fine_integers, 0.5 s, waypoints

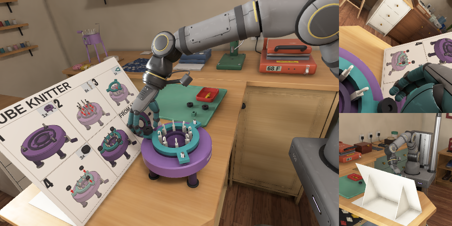R 596 49 125, 0 -2 -100, 65 76 -1, 36, tips 13 15 104, 17 63 105, 4 64 106. Base. Camera 419 448 425, 23 -82 -52, -97 -20 -11
59625,4864,12499,10942,29389,-240,3592,1255,1524,10425,1729,6340,10501,377,6413,10576,0,0,0

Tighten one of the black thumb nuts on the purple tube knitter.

59627,4920,11916,10296,29661,-61,3267,1255,1824,10425,1729,6137,10503,377,6013,10476,-2,-14,-2
